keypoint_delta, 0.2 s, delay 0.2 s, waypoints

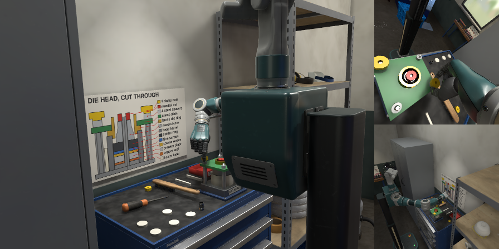R 60 342 1222, 0 100 0, -18 0 -98, 11, tips 15 29 124, 16 66 125, 7 44 66, -9 40 59, -21 40 54. Base. Camera 496, -1 16 99, 100 4 0

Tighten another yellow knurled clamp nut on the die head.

R501499501510501479486501520t502520493i503477492m500500497r500500499l500501498 B500500500
